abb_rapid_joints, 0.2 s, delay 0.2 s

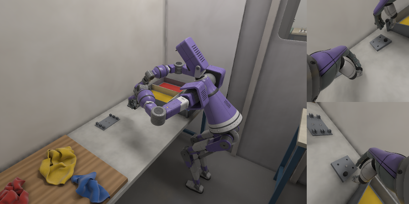R joints 127 5 -95 71 67 -61 52, 628 116 906, 0 0 -100, 92 39 0, 34, tips 15 22 125, 21 71 126, 3 71 126, -13 72 122. L joints 100 80 -59 119 69 -70 38, 503 323 930, -1 0 -100, -100 4 1, 11, tips 14 -34 124, 21 -60 125, 4 -59 126, -13 -54 122. Torso joints 329. Base. Camera -372 1278 1760, 50 -69 -52, -82 -57 -2
T_ROB_R: MoveAbsJ [127.3,4.6,-95.3,71.3,67.5,-61.4,51.5], vmax, fine, tool0;
T_ROB_R: g_MoveTo 34.3;
T_ROB_R: Set_thumb [14.6,22.1,124.5];
T_ROB_R: Set_index [20.7,71.5,125.8];
T_ROB_R: Set_middle [3.5,71.4,125.6];
T_ROB_R: Set_ring [-12.7,71.9,121.7];
T_ROB_L: MoveAbsJ [100.3,80.1,-58.7,119.4,69.3,-70.2,38.0], vmax, fine, tool0;
T_ROB_L: g_MoveTo 10.7;
T_ROB_L: Set_thumb [14.4,-33.6,124.1];
T_ROB_L: Set_index [20.5,-59.9,125.1];
T_ROB_L: Set_middle [3.7,-58.7,125.6];
T_ROB_L: Set_ring [-12.9,-53.9,122.1];
Set_torso [329.4];
Set_base [0.0,0.0,0.0];

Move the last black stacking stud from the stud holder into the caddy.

T_ROB_R: MoveAbsJ [123.5,1.9,-96.6,68.6,63.9,-58.9,52.9], vmax, fine, tool0;
T_ROB_R: Set_thumb [14.7,22.0,124.5];
T_ROB_L: MoveAbsJ [100.4,80.1,-58.7,119.4,69.4,-70.1,38.0], vmax, fine, tool0;
T_ROB_L: g_MoveTo 0.1;
T_ROB_L: Set_thumb [15.7,-51.7,118.0];
T_ROB_L: Set_index [20.6,-49.3,121.3];
T_ROB_L: Set_middle [4.4,-51.7,122.7];
T_ROB_L: Set_ring [-12.9,-54.3,121.6];
Set_base [-0.1,0.0,0.0];
